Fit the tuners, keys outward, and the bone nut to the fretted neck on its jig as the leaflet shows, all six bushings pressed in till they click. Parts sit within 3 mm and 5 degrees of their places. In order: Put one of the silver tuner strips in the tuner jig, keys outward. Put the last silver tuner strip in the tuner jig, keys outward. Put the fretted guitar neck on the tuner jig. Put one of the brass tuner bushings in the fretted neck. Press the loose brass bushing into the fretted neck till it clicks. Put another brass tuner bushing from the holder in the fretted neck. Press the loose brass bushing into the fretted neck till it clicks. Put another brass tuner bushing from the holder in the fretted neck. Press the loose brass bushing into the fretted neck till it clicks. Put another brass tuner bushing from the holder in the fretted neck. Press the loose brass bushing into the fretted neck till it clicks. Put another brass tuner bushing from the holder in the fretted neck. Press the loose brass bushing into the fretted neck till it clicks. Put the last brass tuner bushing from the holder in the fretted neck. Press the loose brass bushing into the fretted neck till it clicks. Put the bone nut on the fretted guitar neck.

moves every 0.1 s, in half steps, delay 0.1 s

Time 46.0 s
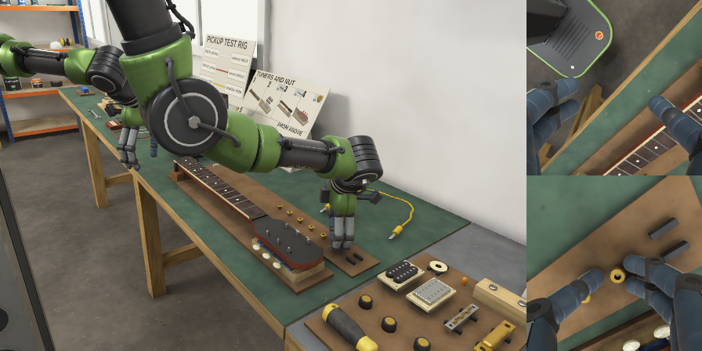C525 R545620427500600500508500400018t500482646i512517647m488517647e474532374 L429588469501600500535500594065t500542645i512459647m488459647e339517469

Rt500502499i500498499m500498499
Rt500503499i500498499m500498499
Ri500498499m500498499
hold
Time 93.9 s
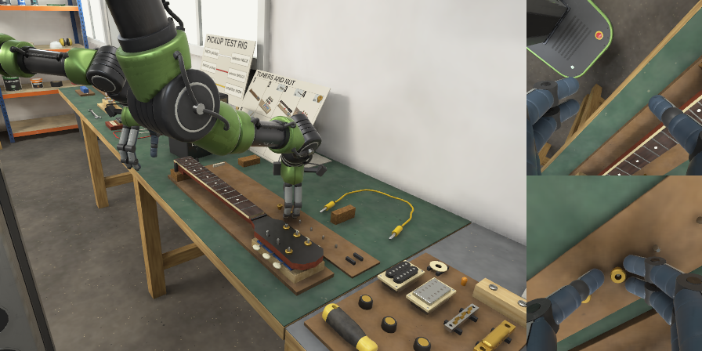C525 R521620461500600499508500400018t500482645i512517646m488517647e470532384 L429588469501600500535500594065t500542645i512459647m488459647e339518468

R498500499500502500500t500504500i500496500m500496500
Rt500501500i500499500m500498500
Rt500501500i500499500
Rt500501499i500498499m500498499
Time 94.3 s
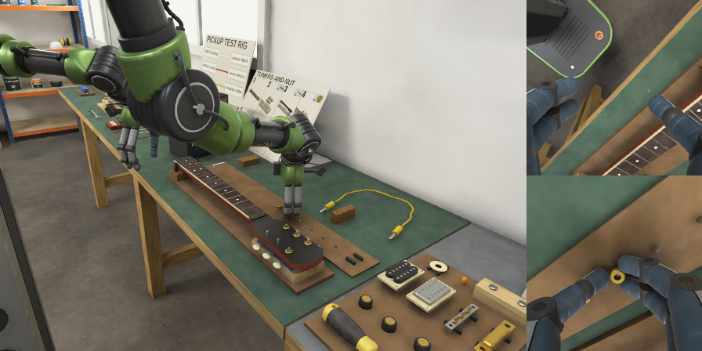C525 R521620461500600499508499400009t500487645i512512647m488512647e469532384 L429588469501600500535500594065t500542645i512459647m488459647e339518468

hold
R500498498t500501500
R500490500
R502478500i500499500
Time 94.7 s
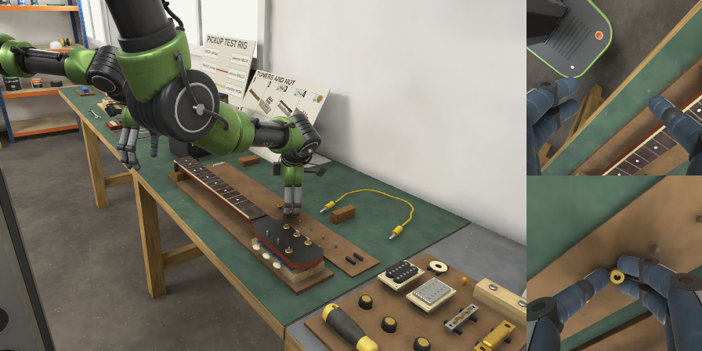C525 R521620461500600499508499400007t500487645i512512646m488511646e469532384 L429588469501600500535500594065t500542645i512459647m488459647e339518468

R500460500
R499444496
R496428484
R492420467
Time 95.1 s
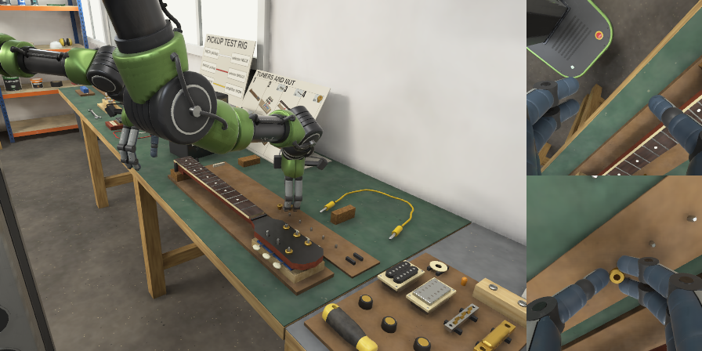C525 R521614461500600500507500400007t500487645i512512646m488511646e468532382 L429588469501600500535500594065t500542645i512459647m488459647e339518468

R486436433
R479460404500498500500
R474484383
R472494375t500502499
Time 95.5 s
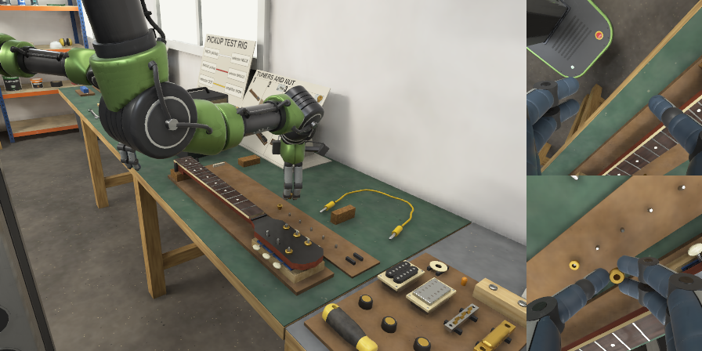C525 R520603452500600500508500400007t500487645i512512646m488511646e461535373 L429588469501600500535500594065t500542645i512459647m488459647e339518468

R474500373
R474502375
R478502380t500501500
R478504390
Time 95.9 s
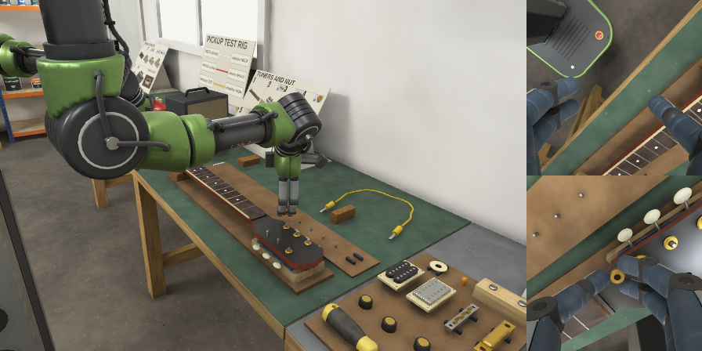C525 R515602430500600500508500400007t500488645i512512646m488511646e448536361 L429588469501600500535500594065t500542645i512459647m488459647e339518468

R481504412
R484504434
R491502461
hold
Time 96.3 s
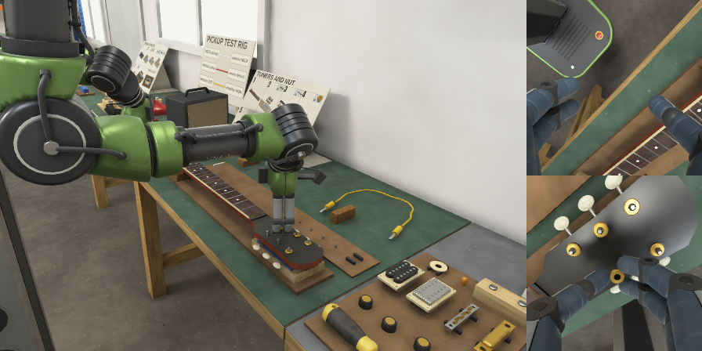C525 R512603414500600500508500400007t500487645i512512646m488511646e438535356 L429588469501600500535500594065t500542645i512459647m488459647e339518468

hold
hold
Ri500498499
hold
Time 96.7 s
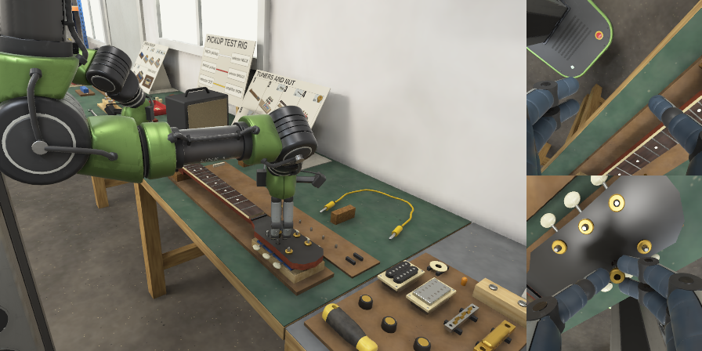C525 R511603412500600500508500400007t500487645i512512646m488511646e436535356 L429588469501600500535500594065t500542645i512459647m488459647e339518468

R500502500499500496500
R498506500501500494500i500499500
R498510500501500494500
R498512500
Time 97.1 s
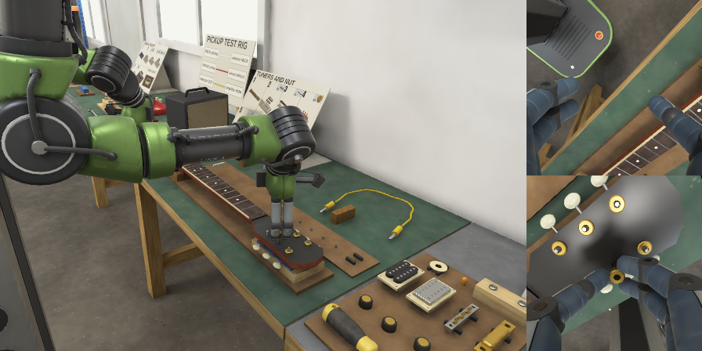C525 R511604412502600499508499400007t500487645i512511646m488511646e436535356 L429588469501600500535500594065t500542645i512459647m488459647e339518468

R500512500
R500512500
R500510500
R500510500
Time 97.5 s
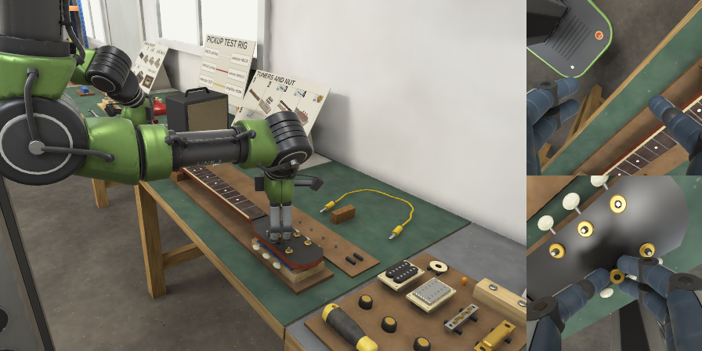C525 R511606412503600500508499400007t500487645i512512646m488511646e436534355 L429588469501600500535500594065t500542645i512459647m488459647e339518468

hold
hold
R500500500
hold
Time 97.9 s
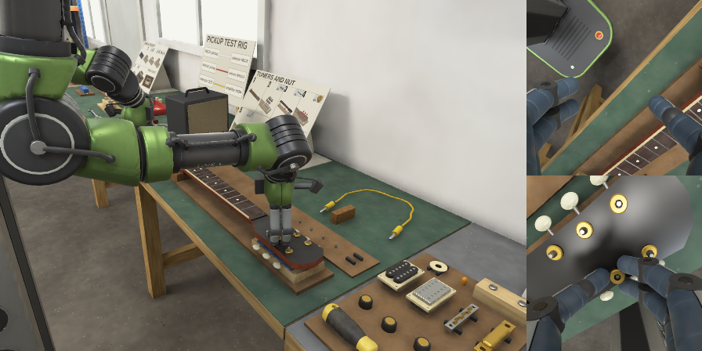C525 R511607412503600500508499400007t500487645i512512646m488511646e436534355 L429588469501600500535500594065t500542645i512459647m488459647e339518468

hold
hold
Rm500500501
Ri500499500m500500501
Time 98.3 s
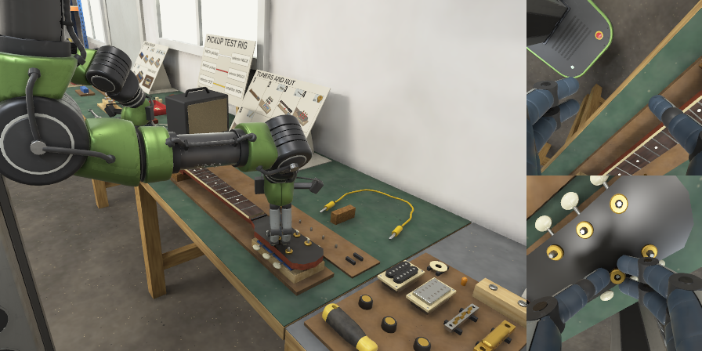C525 R511607412503600500508499400007t500487645i512512646m488511646e436534355 L429588469501600500535500594065t500542645i512459647m488459647e339518468

Rt500499500i500501500m500501500
Rt500497500i500502500m500502499
Rt500496500i500504500m500503499
Rm500503500
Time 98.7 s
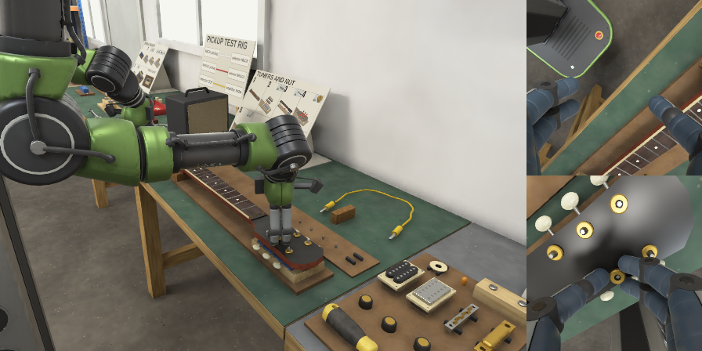C525 R511607412503600500508499400010t500486645i512513647m488513646e436534355 L429588469501600500535500594065t500542645i512459647m488459647e339518468

Ri500503500
Rt500499500m500502500
Rt500499500m500502500
Ri500501500
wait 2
R499498496501502504500t500504500i500495500m500496500
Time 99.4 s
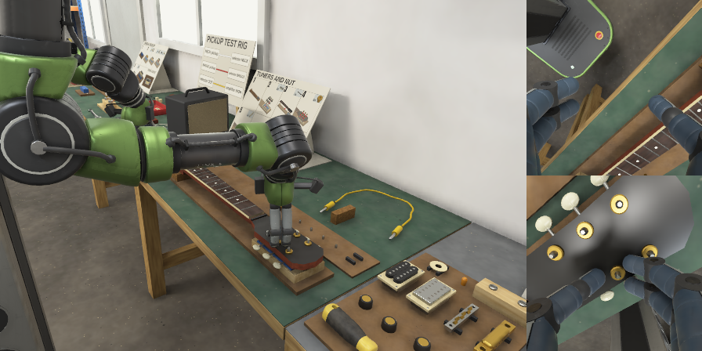C525 R511607412503600500508499400017t500483645i512517647m488516646e436534355 L429588469501600500535500594065t500542645i512459647m488459647e339518468

R499496494501502506500
R501500496t500504500i500495500m500496500
R501506496t500504500i500495500m500496500
R501508498t500504500i500495500m500496500
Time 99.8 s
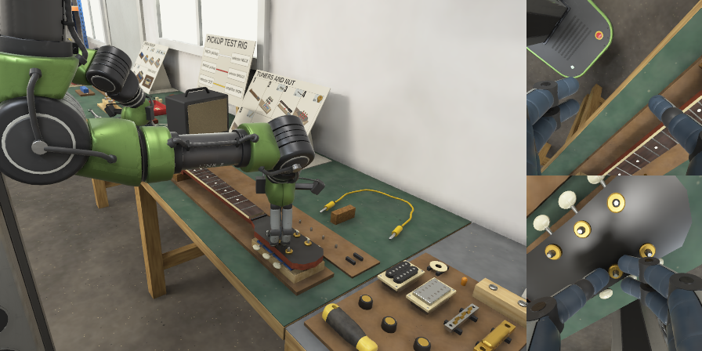C525 R511607412501600500508500400008t500487645i512512647m488513646e436535356 L429588469501600500535500594065t500542645i512459647m488459647e339518468

R500506498t500504500i500495500m500496500
R500506498t500499500i500495500m500496500
Ri500495500m500498500
Rt500504499i500497499m500498499
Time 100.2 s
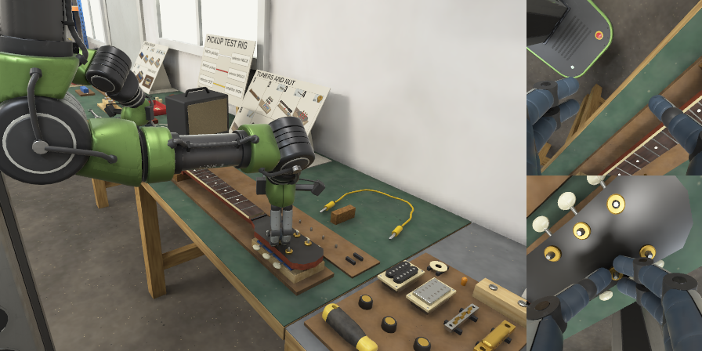C525 R511607411501600500507500400003t500488645i512507647m488509647e437535356 L428588469501600500535500594065t500542645i512459647m488459647e339517468

Rt500507498m500498499
hold
R500502498t500505498
R500484498t500500499i500499500m500499500
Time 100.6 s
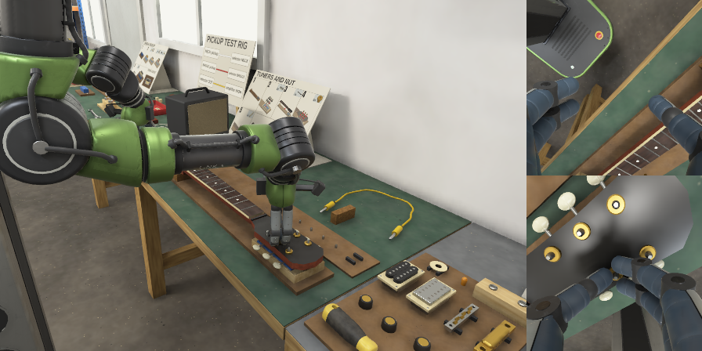C525 R511607412501600501507500400000t500490645i512506646m488509646e437535356 L428588469501600500535500594065t500542645i512459647m488459647e339518468

R499466504t500497500i500501500m500501500
R502462533t500495501i500503500m500503500
R504472569t500490501i500512500m500509500
R509488609t500493501
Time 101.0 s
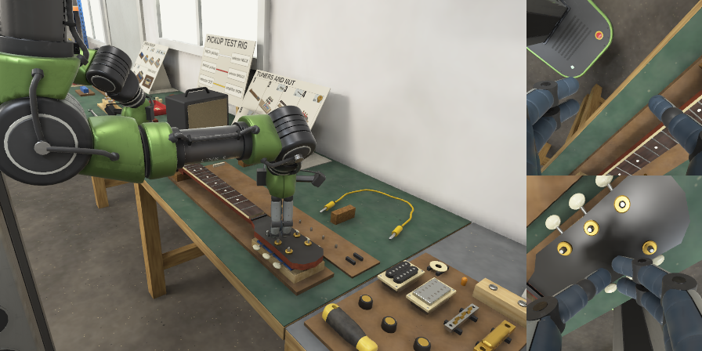C525 R512603414501600500507500400004t500487645i512508646m488510646e437535356 L429588469501600500535500594065t500542645i512459647m488459647e339518468

R512498637
R513500651
R510502656500498502500
R507510652
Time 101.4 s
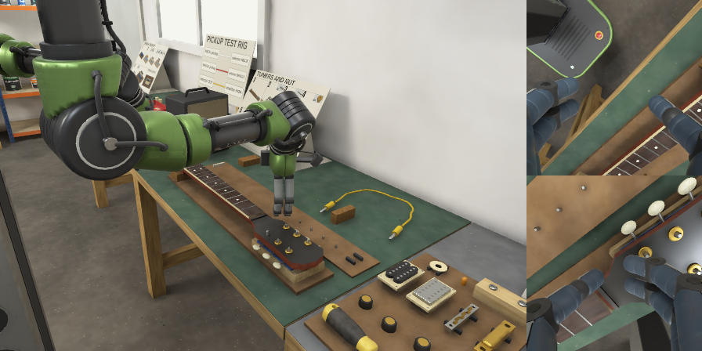C525 R514602438501600499508499400019t500482645i512517646m488517646e449536362 L429588469501600500535500594065t500542645i512459647m488459647e339518468

R504522645
R504544622
R507562597
R507566564
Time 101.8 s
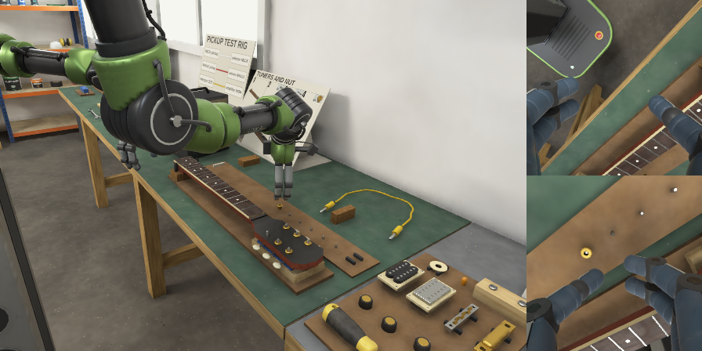C525 R515607462500600499508499400019t500481646i512518646m488517646e462534377 L429588469501600500535500594065t500542645i512459647m488459647e339518469

R505556540
R502534518
hold
R500504498
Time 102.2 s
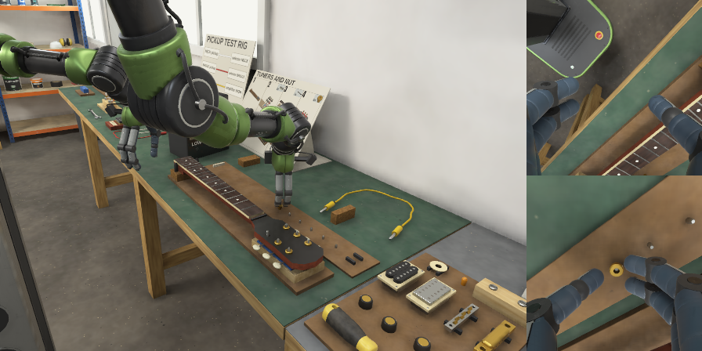C525 R516616470500600499508499400019t500481646i512518646m488517646e469531387 L429588469501600500535500594065t500542645i512459647m488459647e339518468

hold
hold
R498504499500502500500
R496508499
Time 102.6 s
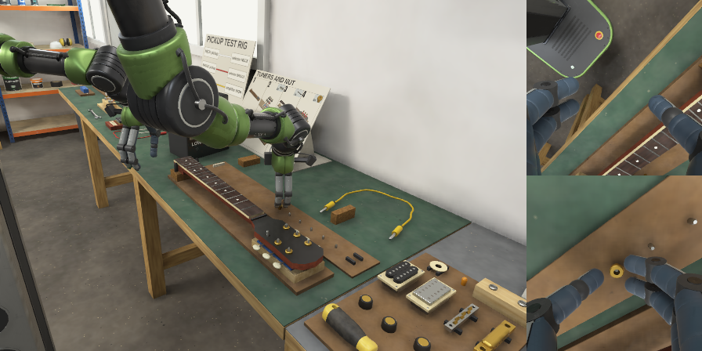C525 R516617470500600500508500400019t500481646i512518646m488517646e469531387 L429588469501600500535500594065t500542645i512459647m488459647e339518468

R494510499
R496512499
R498510499
R499510496
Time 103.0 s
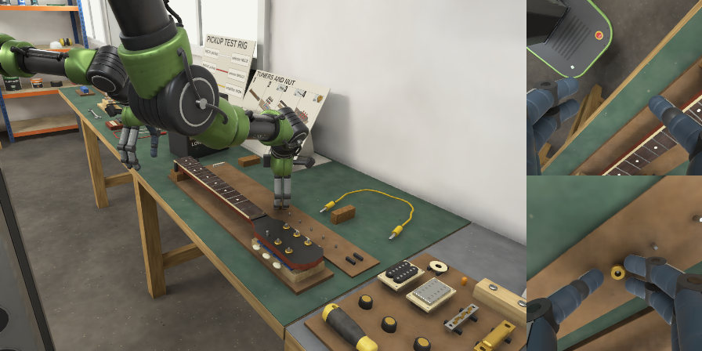C525 R515619470500600500508500400019t500481646i512518646m488517646e469531387 L429588469501600500535500594065t500542645i512459647m488459647e339518468

R500504498
hold
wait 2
Rt500505500i500495500m500496500
hold
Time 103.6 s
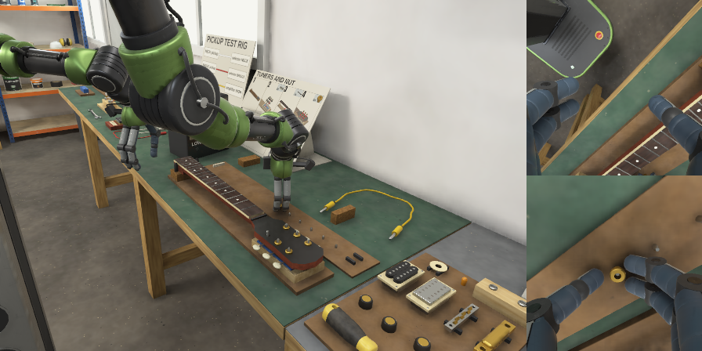C525 R515620470500600500508500400019t500482645i512518646m488517646e469531388 L429588469501600500535500594065t500542645i512459647m488459647e339518468

Rt500505500m500496500
Rt500504500i500496500m500496500
Rt500502499i500498500m500499500
Rt500502499m500499500
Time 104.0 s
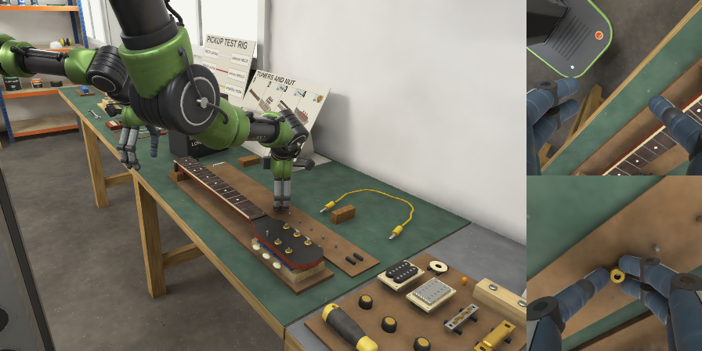C525 R515620470500600500508500400008t500487646i512513647m488512646e469531388 L429588469501600500535500594065t500542645i512459647m488459647e339518468

Rt500502499i500498499m500499500
hold
hold
R500488498
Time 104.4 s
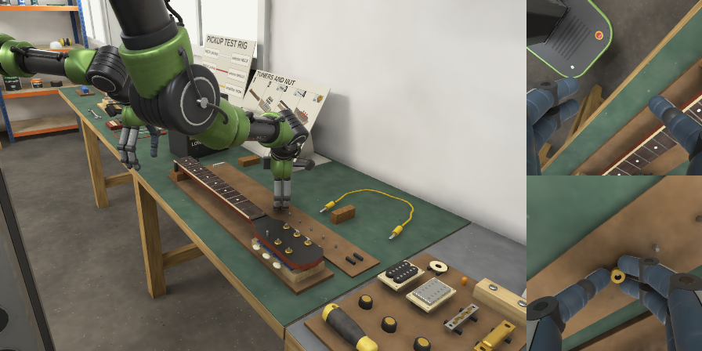C525 R515620470500600500508500400007t500488645i512512646m488512646e469531388 L429588469501600500535500594065t500542645i512459647m488459647e339518468

R499474496
R499456496
R497442495
R495430481
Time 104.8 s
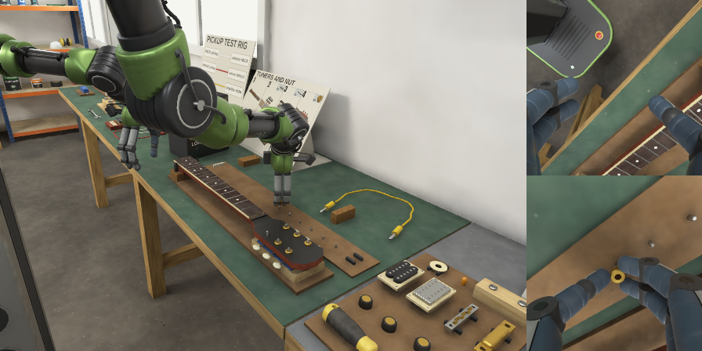C525 R515615470500600500508500400007t500488645i512512646m488512646e468531386 L429588469501600500535500594065t500542645i512459647m488459647e339518468

R493424463
R488442431
R483464403
R479486384
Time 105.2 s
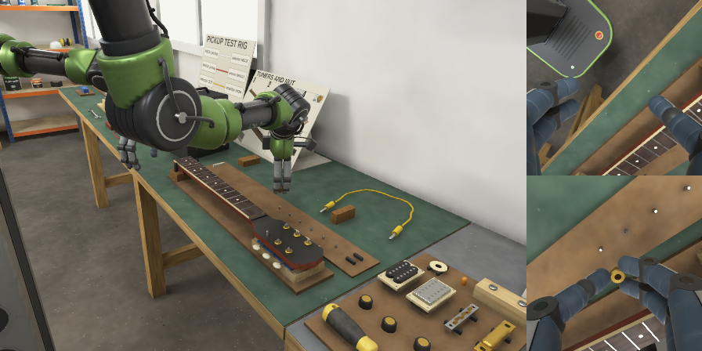C525 R514604462500600500507500400007t500488645i512512646m488512646e463534379 L429588469501600500535500594065t500542645i512459647m488459647e339518468

R477496376
R476500374
R477500376
R478502382
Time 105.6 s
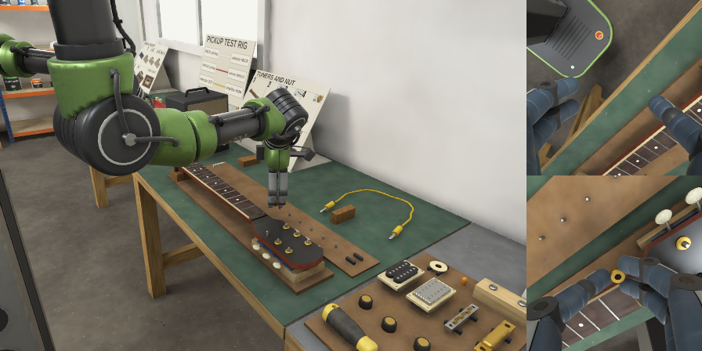C525 R510603441500600500507500400007t500488645i512512646m488512646e452536364 L429588469501600500535500594065t500542645i512459647m488459647e339518468

R480502392
R483504412
R489504435
R493504463
